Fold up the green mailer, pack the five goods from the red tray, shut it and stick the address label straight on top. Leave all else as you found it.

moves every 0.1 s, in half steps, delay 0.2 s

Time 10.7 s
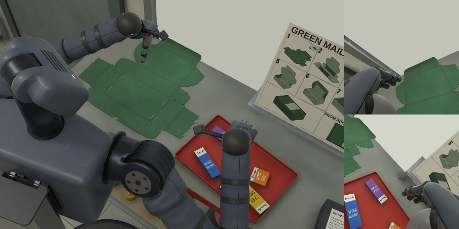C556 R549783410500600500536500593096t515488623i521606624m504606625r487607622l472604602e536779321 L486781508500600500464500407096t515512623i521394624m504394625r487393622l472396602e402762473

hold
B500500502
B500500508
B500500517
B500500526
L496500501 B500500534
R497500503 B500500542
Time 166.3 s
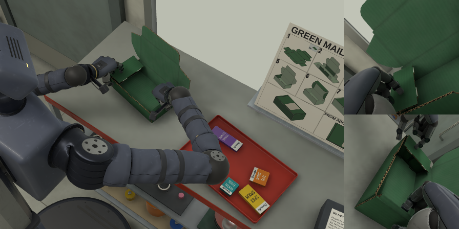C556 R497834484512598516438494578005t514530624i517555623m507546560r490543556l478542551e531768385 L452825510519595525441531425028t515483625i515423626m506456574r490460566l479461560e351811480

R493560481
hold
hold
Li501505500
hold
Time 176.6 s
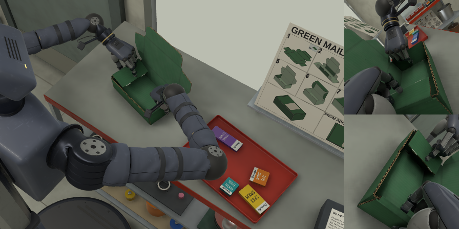C556 R497836481518598506441506580004t514528625i517550621m506544555r490543556l478542551e530768389 L463828518527594479425534557030t515483624i514420625m506456574r490460566l479461559e366785509

Lt501493499i501506500m500500498l501499498
Lt501493499m500500498r500499498l501500498
Li500505500m500500497r500499498
Lt501493499i500505499m500500497r500500497l500500498
Lt501494499m500500497r500500497l500500498
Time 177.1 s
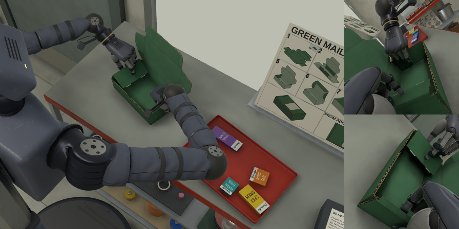C556 R497836481518598506441506580004t514528625i517550621m506544555r490543556l478542551e530768389 L463828518527594479425534557023t515479624i516425625m506456570r490459562l479460556e366785509

Lt500495500i500502500r500499498l500499498
Lt500497500i500500501
Lt500498500m500500501r500500501l500500501
Li500499500m500500502
R500542489494502502500 Lt501499500m500500503r500501503l500501502
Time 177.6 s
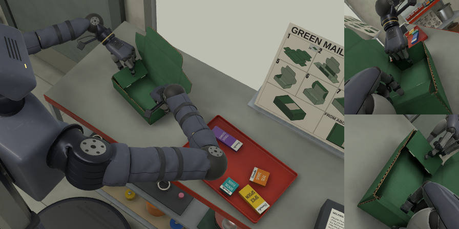C556 R497836481518598506441506580004t514528625i517550621m506544555r490543556l478542551e530768389 L463828518527594479425534557022t515478624i515426626m506456567r490458559l479459554e366785509

R499542487488506498500 Lm500500503l501501502
R501540487485506495500 Lm500500503r500500502
R503540486483504494500i500499500 Lt500499500r500500502l500500502
R505540485487502494500
R506540487493502498500 Lm500500501l500500501
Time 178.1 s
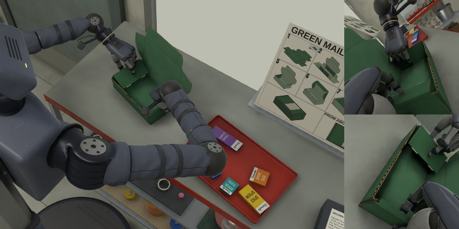C556 R497836481523597498444515581003t513530625i517552622m506544556r490543556l478542551e530767391 L463828519527594478425534557023t516478624i515424625m506456571r490459563l479461557e366785509

R506534489 Lt499500500
R505522491t502515495 Lt499506500i500499500m500500503r500500502l500500502
R503522492 Lt500507500i500498500
R503522492i500501501 Lt500506500
Lt500502500
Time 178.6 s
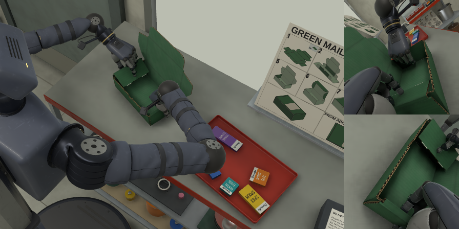C556 R497839479526596493445520581002t514531624i517550621m507545563r490544556l478542551e529768394 L464828519527594478425534557026t515481624i515423625m506456573r490459565l478461559e366785509

Lt500499500
R503522492 Lt500499500
Li500501500
hold
R503522492499502503500 L509500501501502502500
R502522493496502500500 L517494500504506505500
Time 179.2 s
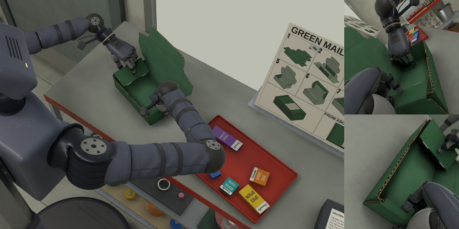C556 R497839479526596494445520581002t514530624i518549621m507545563r490544556l478542551e529768393 L463828519527594478425534557030t515484624i515422625m506456574r490459566l478461560e366785509

R502522495493502498500 L520494496509508512500e527476513
R502522495493500498500 L517500495516504519500
R502520493494500500500 L513506495521502526500
L509508496524500527500
L506510500524500527500
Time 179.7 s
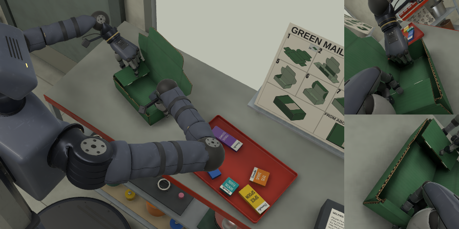C556 R497840479528595491445524580002t514530624i518550621m507545563r490544556l478542551e529768395 L466827518518597484425524562031t515485625i515422625m506456574r490459566l478461560e371781511

L500510506523500525500
L498508507516500519500
L498504505508500510500
L500504504
hold
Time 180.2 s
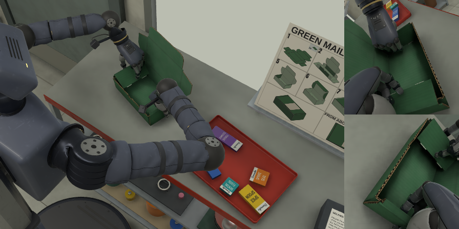C556 R497839479528595490445524580002t514531624i518550621m507545563r490544556l478542551e529768396 L466829519495600503423495564030t515484624i515422625m506456574r490459566l478461560e377775514

hold
hold
L504508500501502502500t500501500
L509510501504502505500t500499500i500501500
L507510502511502513500t500492499i500507499m500500499r500500499l501500499
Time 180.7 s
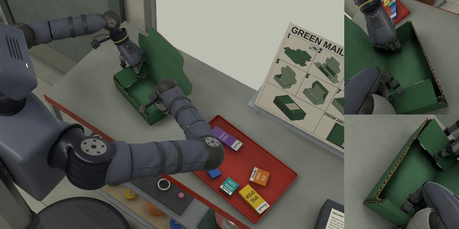C556 R497839479528595490445524580002t514531624i518550621m507545563r490544556l478542551e529768396 L465829519494600504424493564031t515484624i515421625m506456574r490459566l478461560e377775514

L504508505517502521500m500500497r500500498l501500498
L499506509521500526500t500493499i500507499r500500497
L496502512522500524500t500496500i501508500m500500497l500500498
L497500510514500514500t500497500
L498500507t500497500
